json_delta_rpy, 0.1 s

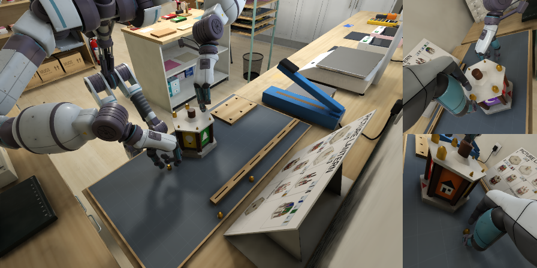R 695 -193 39, 2 2 -100, 63 77 3, 16, tips 22 33 153, 23 84 155, 9 54 93. L 662 24 165, 1 -2 -100, -67 74 -2, 16, tips 22 -33 153, 23 -84 155, 9 -54 93. Base. Camera 1161 -437 610, -57 49 -66, 70 71 -7

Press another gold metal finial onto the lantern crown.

{"right": {"grip": 0.14}, "left": {"position": {"x": 2.1, "y": -1.0, "z": 10.9}}}
